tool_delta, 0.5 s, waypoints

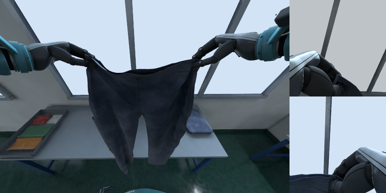R 165 120 310, -64 73 24, 8 -25 96, 0, tips 15 43 122, 20 57 125, 4 56 124. L -166 118 309, 85 48 20, 15 14 -98, 0, tips 15 -42 122, 20 -55 125, 4 -55 125. Base. Head 0 40. Camera 1016, 0 64 77, 100 0 0

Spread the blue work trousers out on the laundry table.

R484582530491495494500t503521490i499483492m500493497 L485413522508493509500t503477489i500517492m501508496 B500500500
